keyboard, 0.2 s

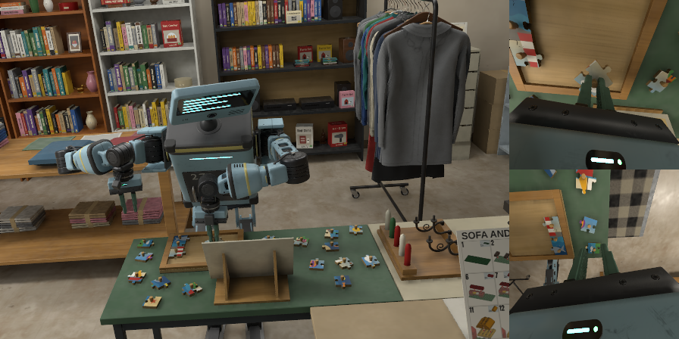R -494 754 1551, 0 100 1, -98 1 -19, 26. L -202 878 1523, 0 100 0, 99 0 -11, 11. Base. Camera 962, -2 38 93, 100 6 0

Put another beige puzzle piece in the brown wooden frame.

L> a33 w6 q15 x11
